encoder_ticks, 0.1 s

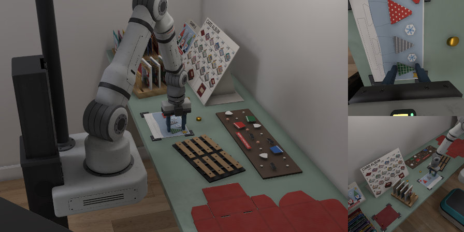R joints -44 37 121 0 22 -46, 381 313 14, 0 1 -100, 100 -1 0, 50. Torso joints 481. Base. Camera -108 -1360 1035, 24 84 -48, 96 -28 0
1545,2472,3421,2052,2294,1527,50,481,0,0,2048

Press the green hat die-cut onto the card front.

1545,2466,3422,2052,2299,1527,50,481,0,0,2048
